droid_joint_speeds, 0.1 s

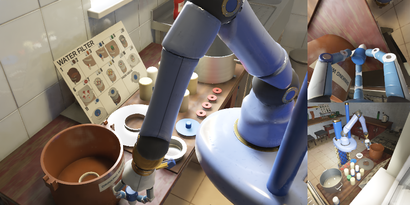R joints -68 35 4 127 -61 21 1, 251 349 87, 30 4 -95, -59 79 -16, 40, tips 0 -28 146, 24 14 146, -25 14 147. Torso joints 584. Base. Camera -144 671 805, 54 -57 -62, -73 -68 -1

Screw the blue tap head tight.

[-0.06, -0.03, -0.16, 0.14, -0.50, -0.30, -0.13, 0.72, 0.000, 0.000, 0.000, 0.000, 0.000, 0.000, 0.000, 0.000, 0.000, 0.000, 0.000, 0.000, 0.00]
